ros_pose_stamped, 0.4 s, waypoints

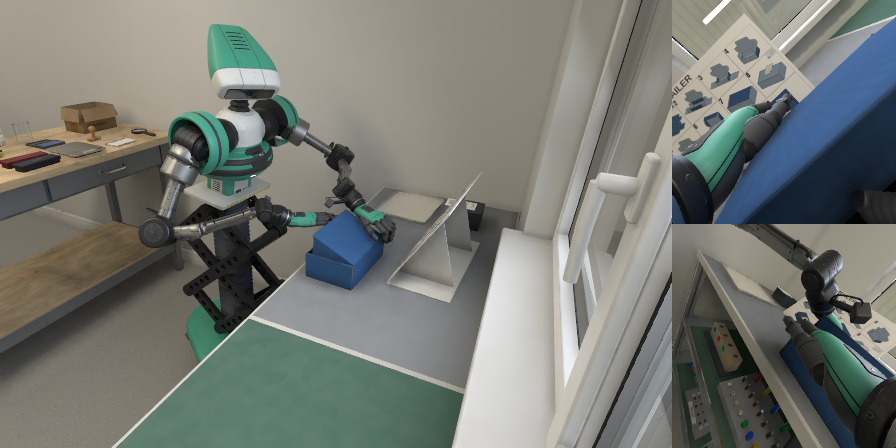R 388 -40 36, 25 35 -90, 62 66 42, 30, tips 55 104 75, 27 143 97, 4 154 102, -18 146 93, -41 125 80. L 595 5 47, 33 -8 -94, -91 23 -34, 0, tips 64 -96 80, 23 -80 105, 4 -84 111, -13 -78 106, -32 -68 91. Base. Camera 1042 -1139 710, -42 80 -44, 88 48 3
right_pose: {position: {x: 0.3879, y: -0.0395, z: 0.0364}, orientation: {x: 0.355, y: 0.909, z: 0.212, w: 0.053}}
right_gripper: {position: 0.0296}
right_thumb: {thumb_x: 0.0555, thumb_y: 0.1038, thumb_z: 0.0747}
right_index: {index_x: 0.0266, index_y: 0.1433, index_z: 0.0965}
right_middle: {middle_x: 0.0043, middle_y: 0.1536, middle_z: 0.1020}
right_ring: {ring_x: -0.0177, ring_y: 0.1465, ring_z: 0.0931}
right_little: {little_x: -0.0415, little_y: 0.1248, little_z: 0.0803}
left_pose: {position: {x: 0.5948, y: 0.0053, z: 0.0470}, orientation: {x: -0.607, y: 0.775, z: -0.136, w: 0.107}}
left_gripper: {position: 0.0000}
left_thumb: {thumb_x: 0.0639, thumb_y: -0.0956, thumb_z: 0.0804}
left_index: {index_x: 0.0230, index_y: -0.0804, index_z: 0.1049}
left_middle: {middle_x: 0.0044, middle_y: -0.0845, middle_z: 0.1112}
left_ring: {ring_x: -0.0134, ring_y: -0.0782, ring_z: 0.1058}
left_little: {little_x: -0.0318, little_y: -0.0683, little_z: 0.0912}
base: {forward: 0.0000, left: 0.0000, turn_left: 0.000}

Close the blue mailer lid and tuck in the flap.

right_pose: {position: {x: 0.3738, y: -0.0418, z: 0.0380}, orientation: {x: 0.355, y: 0.909, z: 0.213, w: 0.055}}
right_gripper: {position: 0.0284}
right_thumb: {thumb_x: 0.0563, thumb_y: 0.1036, thumb_z: 0.0739}
right_middle: {middle_x: 0.0042, middle_y: 0.1530, middle_z: 0.1023}
right_ring: {ring_x: -0.0192, ring_y: 0.1489, ring_z: 0.0891}
right_little: {little_x: -0.0416, little_y: 0.1248, little_z: 0.0817}
left_pose: {position: {x: 0.5948, y: 0.0041, z: 0.0411}, orientation: {x: -0.606, y: 0.769, z: -0.154, w: 0.128}}
left_thumb: {thumb_x: 0.0642, thumb_y: -0.0952, thumb_z: 0.0796}
left_index: {index_x: 0.0231, index_y: -0.0798, index_z: 0.1048}
left_middle: {middle_x: 0.0044, middle_y: -0.0843, middle_z: 0.1111}
left_ring: {ring_x: -0.0134, ring_y: -0.0780, ring_z: 0.1058}
left_little: {little_x: -0.0318, little_y: -0.0681, little_z: 0.0911}
base: {forward: -0.0001, left: 0.0005, turn_left: 0.000}
